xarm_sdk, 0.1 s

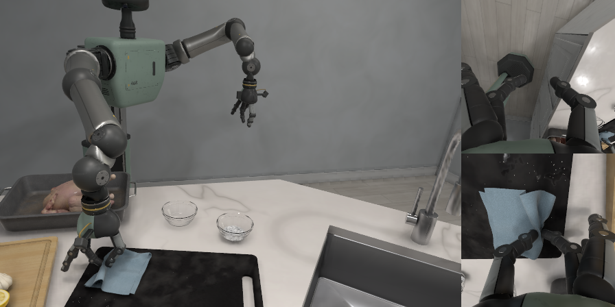R 595 -629 40, 4 3 -100, -87 -50 -5, 2, tips 0 -8 145, 23 85 142, 0 11 146, -23 84 142. L 543 195 203, 0 1 -100, 79 -61 0, 40, tips 0 30 145, 23 -103 129, 0 -28 147, -23 -102 129. Camera 1136 -1055 593, -43 82 -37, 87 49 7
right.set_servo_cartesian([595.1, -629.3, 40.1, -177.0, 0.5, -60.2])
right.set_gripper_position(12)
right.move_thumb(0.0, -8.4, 144.6)
right.move_index(23.0, 85.3, 141.9)
right.move_middle(0.0, 11.1, 146.2)
right.move_ring(-23.0, 84.2, 142.1)
left.set_servo_cartesian([542.7, 194.6, 202.6, -179.8, -0.4, 52.1])
left.set_gripper_position(269)
left.move_thumb(0.0, 29.6, 145.1)
left.move_index(23.0, -102.7, 129.1)
left.move_middle(0.0, -27.9, 146.7)
left.move_ring(-23.0, -102.2, 129.4)

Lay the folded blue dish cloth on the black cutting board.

right.set_servo_cartesian([590.4, -632.3, 42.4, -178.5, 0.4, -60.2])
right.set_gripper_position(246)
right.move_thumb(0.0, -29.4, 144.6)
right.move_index(23.0, 98.3, 132.9)
right.move_middle(0.0, 27.1, 146.2)
right.move_ring(-23.0, 102.2, 129.1)
left.set_servo_cartesian([542.8, 194.7, 202.6, -179.9, -0.3, 52.1])
left.set_gripper_position(271)
left.move_thumb(0.0, 29.8, 145.0)
left.move_index(23.0, -102.7, 129.3)
left.move_middle(0.0, -28.6, 146.8)
left.move_ring(-23.0, -101.7, 129.7)
